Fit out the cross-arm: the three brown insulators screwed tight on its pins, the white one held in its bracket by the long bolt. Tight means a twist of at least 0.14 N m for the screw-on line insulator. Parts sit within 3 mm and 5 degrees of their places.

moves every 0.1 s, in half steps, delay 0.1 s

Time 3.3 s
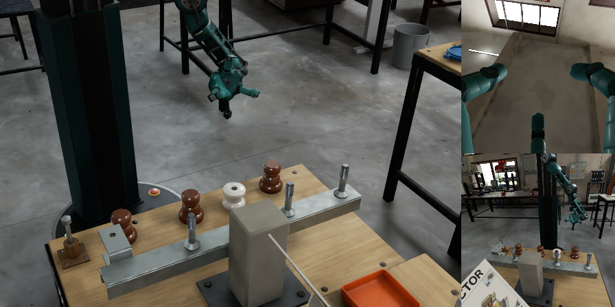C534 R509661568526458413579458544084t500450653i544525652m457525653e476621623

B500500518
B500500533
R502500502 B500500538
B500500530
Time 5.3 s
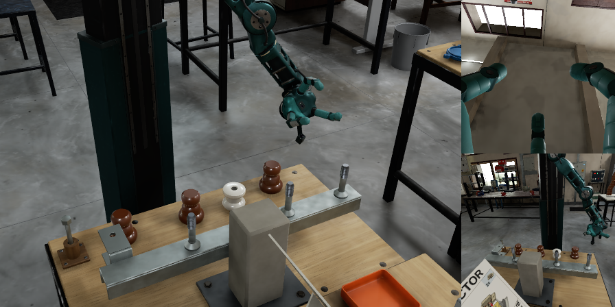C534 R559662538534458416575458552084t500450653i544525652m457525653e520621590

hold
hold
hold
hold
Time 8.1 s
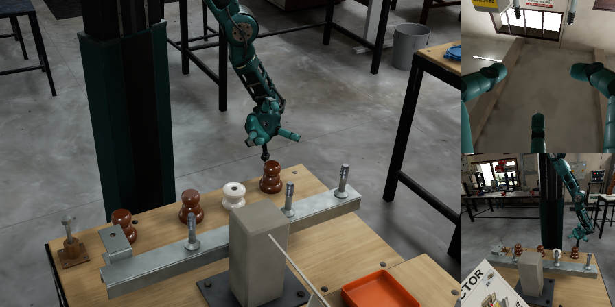C534 R533674533522459412579454541084t500450653i544525652m457525653e510629587

hold
hold
hold
R480516482504506502500
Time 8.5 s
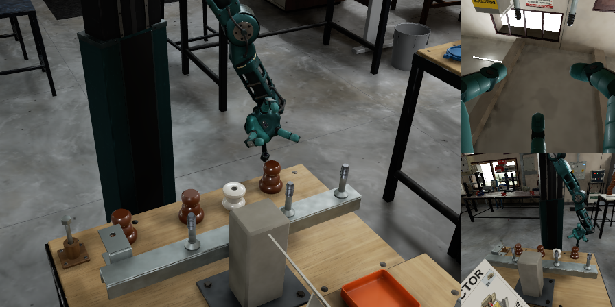C534 R533675533522459412579454541084t500450653i544525652m457525653e510629587

R464530466510510503500
R471524473510508503500
R491510491
hold
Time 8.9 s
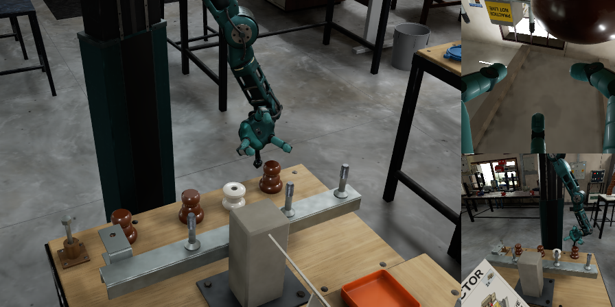C534 R527679527518464408582453534084t500450653i544525652m457525653e510629584

hold
hold
hold
R487500487498506504500
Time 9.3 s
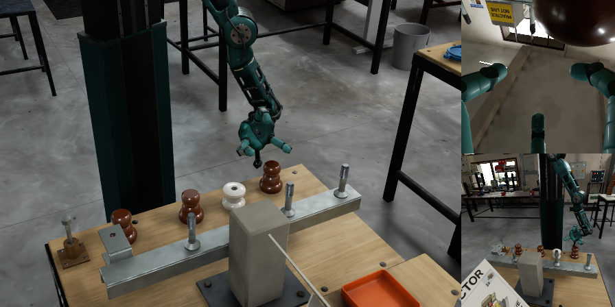C534 R527679528518465408582453534084t500450653i544525652m457525653e509629584

R473500477499512506500
R480502482
hold
hold
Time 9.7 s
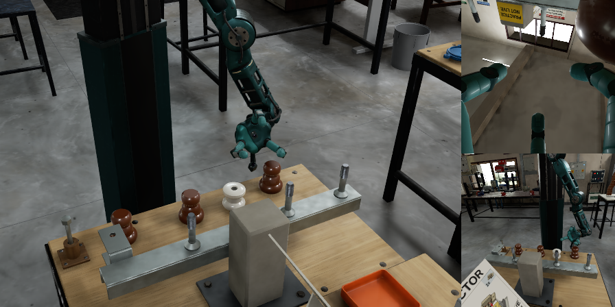C534 R524679524514464408585456530084t500450653i544525652m457525653e508630582

hold
R487496489498508500500
R484494486498510500500
hold
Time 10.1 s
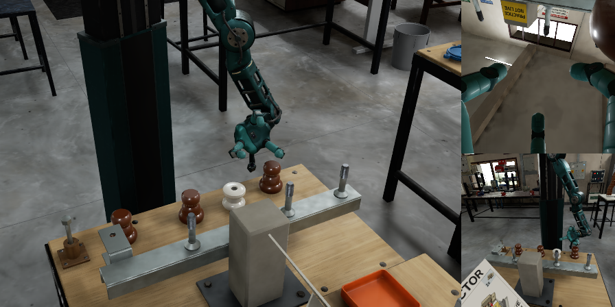C534 R522679523511464407586456527084t500450653i544525652m457525653e508630581

hold
hold
R487498489500506502500
R484498486500508502500
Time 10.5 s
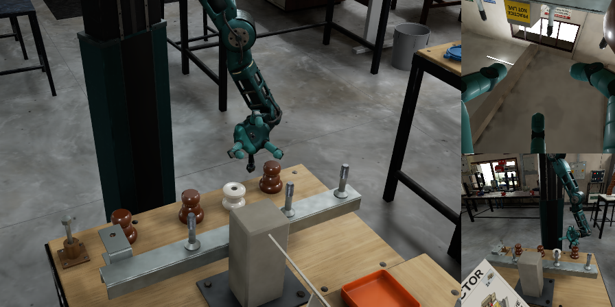C534 R521679522510464407586456526084t500450653i544525652m457525653e509630580

hold
hold
hold
R489502489500506500500
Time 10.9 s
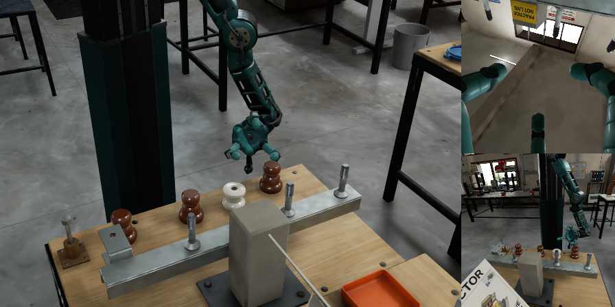C534 R519679521507464407587457523084t500450653i544525652m457525653e510629579

R487502487
R493500495500504500500
hold
R500500500
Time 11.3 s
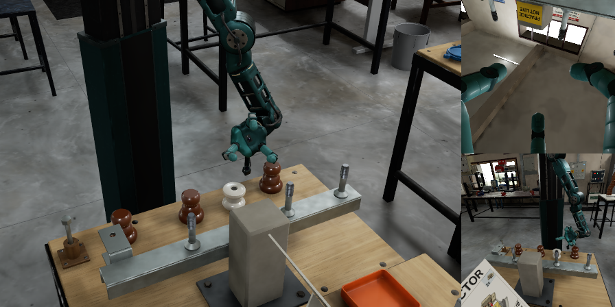C534 R518679519504464407588457520084t500450653i544525652m457525653e509630577

R500500500
hold
hold
R496502496502500502500
R495502494
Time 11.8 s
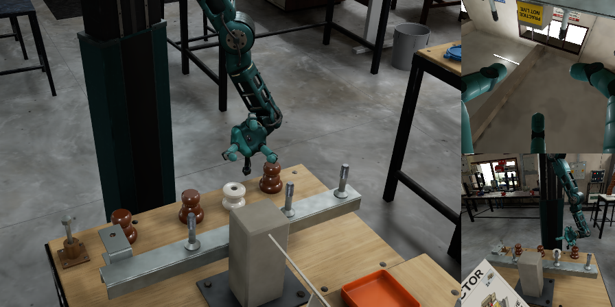C534 R518679519504464407588457520084t500450653i544525652m457525653e508630577

hold
hold
hold
R496506498502502500500
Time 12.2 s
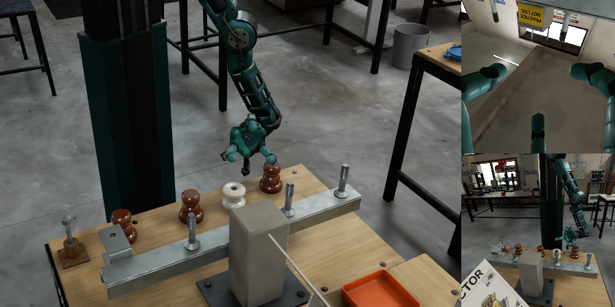C534 R517679518504465407588458520084t500450653i544525652m457525653e510629577

hold
hold
hold
R497502494
hold
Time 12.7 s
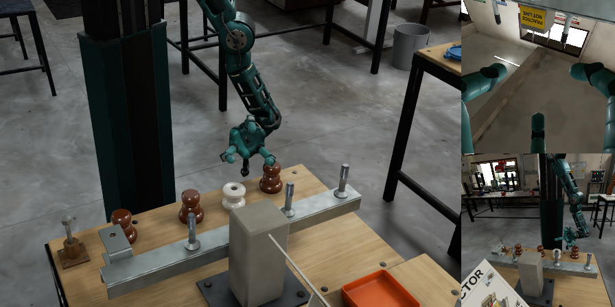C534 R516680518503465406588457519084t500450653i544525652m457525653e508630577

hold
hold
R498502498502502500500
hold
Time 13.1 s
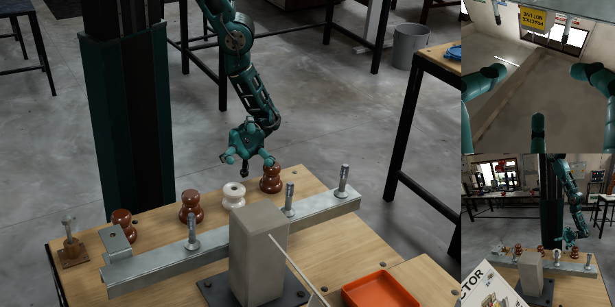C534 R516680517503466406588457519084t500450653i544525652m457525653e508630576

R498500498
hold
R500500500
hold
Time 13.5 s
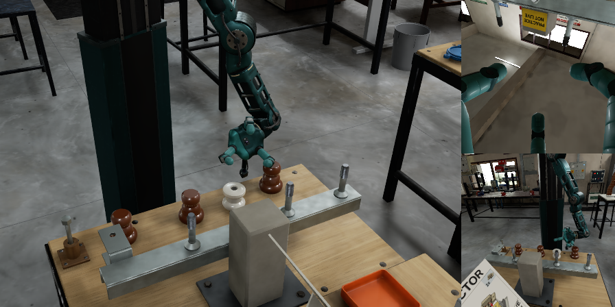C534 R516680517502466406589457518084t500450653i544525652m457525653e509630576

hold
R498502498
hold
hold
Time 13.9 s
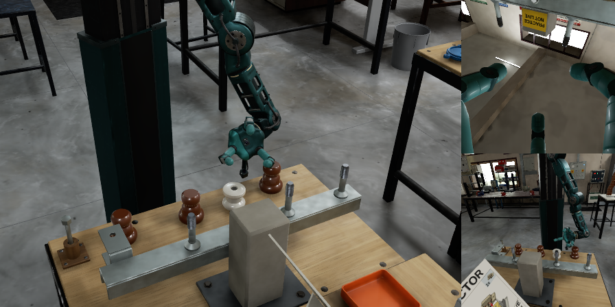C534 R515681517502466406589457518084t500450653i544525652m457525653e508630576

hold
R498500498502502502500
hold
R500502498500500500500
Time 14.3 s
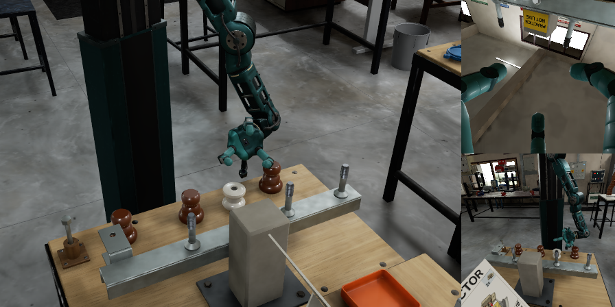C534 R515681517502467406589457517084t500450653i544525652m457525653e509630576

hold
hold
hold
R498500498
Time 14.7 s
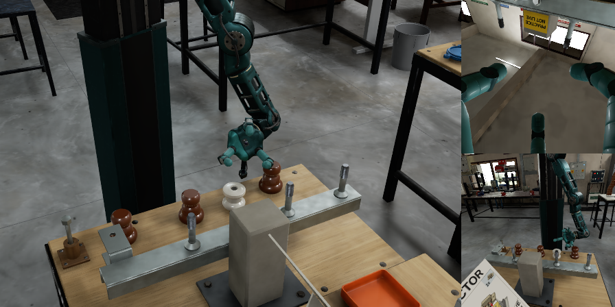C534 R515681516502467406589457517084t500450653i544525652m457525653e508630575

hold
hold
hold
R498502498502502500500
hold
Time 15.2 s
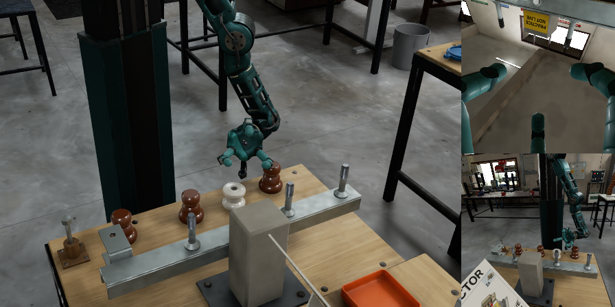C534 R515681516502467406589457517084t500450653i544525652m457525653e508630575

hold
hold
R498502498
hold
hold
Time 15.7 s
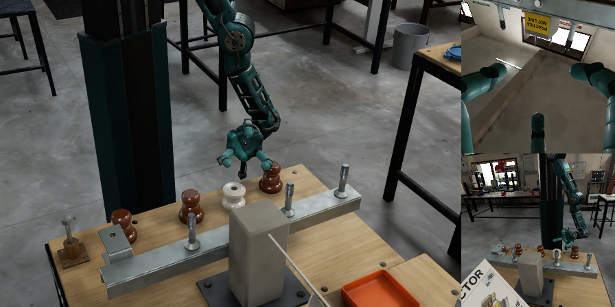C534 R514682516501468405589457516084t500450653i544525652m457525653e508630575

hold
R498502498502500502500
hold
hold
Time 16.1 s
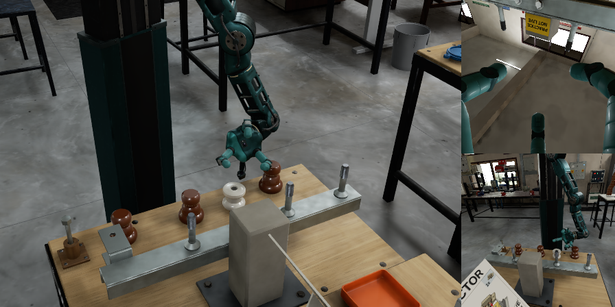C534 R514682515501468405589458515084t500450653i544525652m457525653e508630575

hold
R498502498
hold
hold
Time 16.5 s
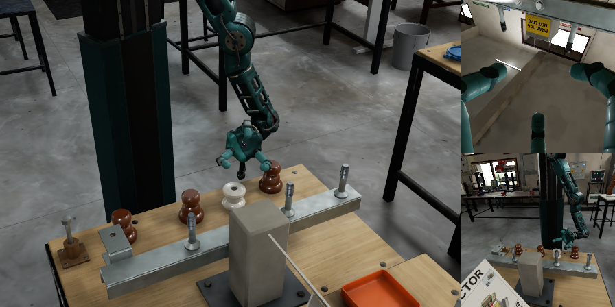C534 R514682515501469405589458515084t500450653i544525652m457525653e508630575

hold
R498502500502500500500
R498502498
hold
R500500500
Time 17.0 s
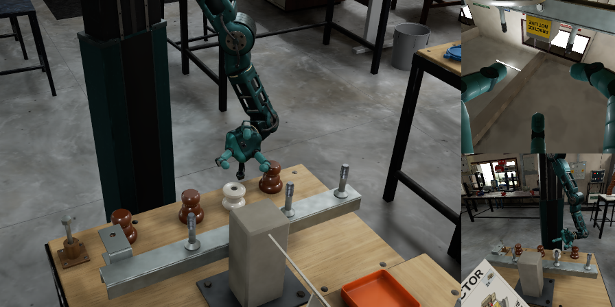C534 R513682515501469405589458515084t500450653i544525652m457525653e508630575

hold
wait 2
R500490500e496492500
R500474500e496476500
R498458500e502460500
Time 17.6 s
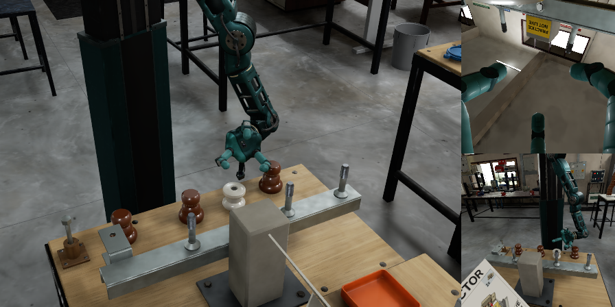C534 R513682515501469405589458515084t500450653i544525652m457525653e508629575

R498448500e504454498
R500446500e502456498
R500452500e500458500
R498464500502500500500e492462501
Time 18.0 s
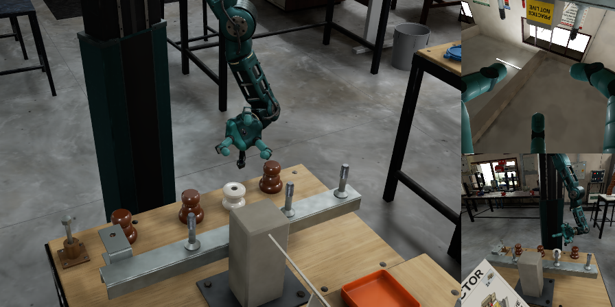C534 R513673515501469405589458515084t500450653i544525652m457525653e509619574

R498480500e492478501
hold
hold
hold
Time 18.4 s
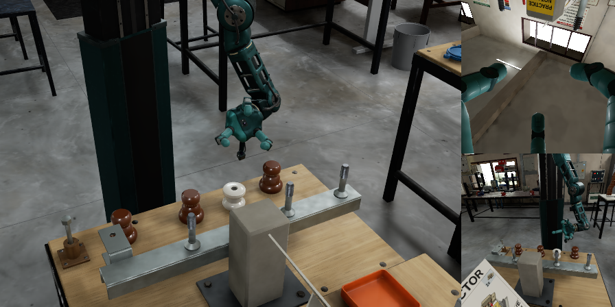C534 R513666515501469405589458514084t500450653i544525652m457525653e508614575

hold
hold
hold
R500502498502502502500
R501506494506504503500
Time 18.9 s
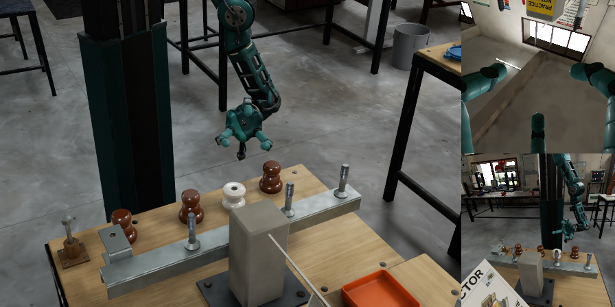C534 R513667515501469405589458515084t500450653i544525652m457525653e508614575

R503510488511506507500
R504514485513508511500
R504518481517510512500
R502522480522512514500
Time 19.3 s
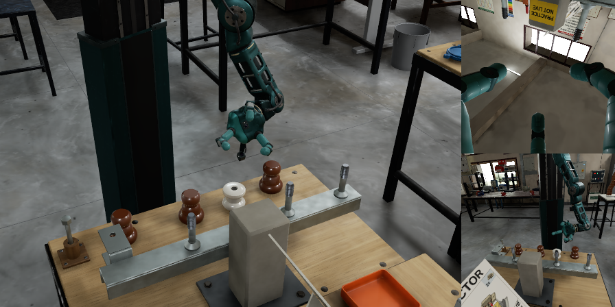C534 R514669513498476403592462508084t500450653i544525652m457525653e507614573

R504524477526512513500
R503528473530514515500e496500482
R505530473536514516500e490504483
R503534473540514516500e488502483
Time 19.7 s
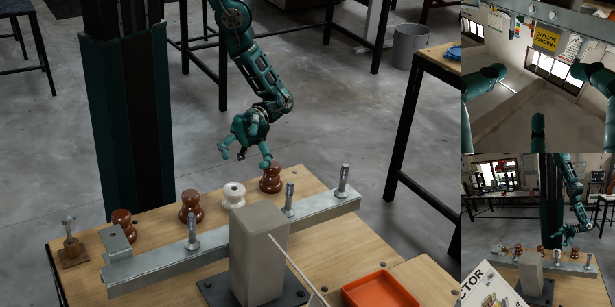C534 R514675507490495401596472492084t500450653i544525652m457525653e507615570

R503534473542512513500e490502481
R503534473546510513500e488502481
R503532475549508511500e486502479
R506530479551504508500
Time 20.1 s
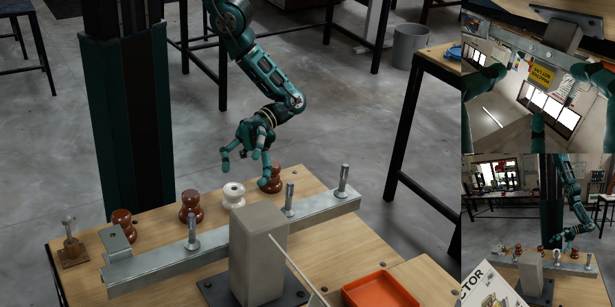C534 R515683502480525405596488476084t500450653i544525652m457525653e504615566

R506526483553500506500
R506522485553498504500
R509518487551496502500
R511512489550492498500
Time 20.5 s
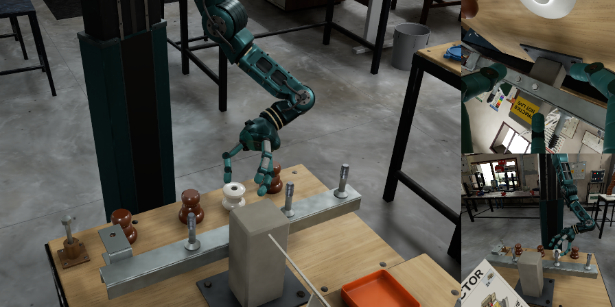C534 R516690498476559423596504473084t500450653i544525652m457525653e500616562

R511506491550488496500
R509498493548486495500
R509492495544484493500
R508488497540482494500
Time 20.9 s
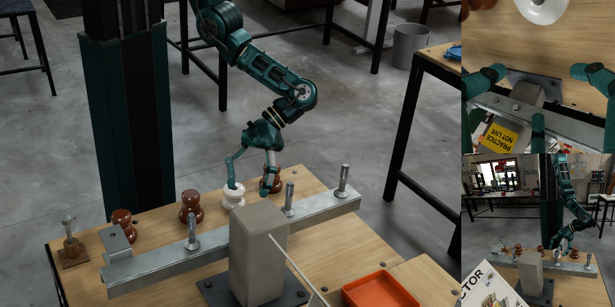C534 R519692497483584448598510484084t500450653i544525652m457525653e497617557

R506484497535482492500
R506480495531480490500
R502478498527480491500
R500478498523482493500
